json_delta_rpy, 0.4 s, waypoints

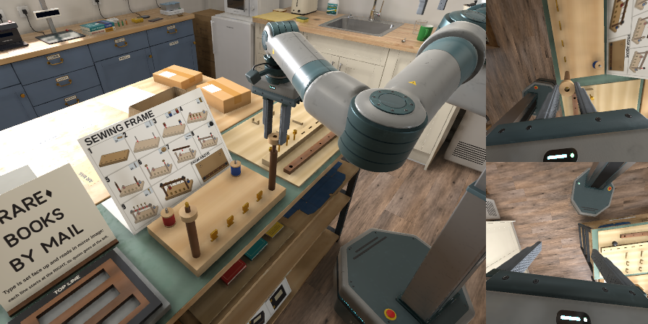R 438 -278 430, 0 0 -100, 0 100 0, 128. L 280 585 231, 0 0 -100, 95 30 0, 38. Base. Camera -259 1015 679, 67 -41 -62, -53 -85 -2

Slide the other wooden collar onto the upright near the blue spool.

{"right": {"position": {"x": -0.4, "y": -0.1, "z": 0.1}, "rotation": {"roll": 0.0, "pitch": -0.1, "yaw": 0.0}}, "left": {"position": {"x": 0.0, "y": 0.0, "z": -4.0}, "rotation": {"roll": 0.1, "pitch": -0.6, "yaw": -0.4}, "grip": 0.01}, "base": {"forward": 0.2, "left": -0.1, "turn_left": 0.0}}
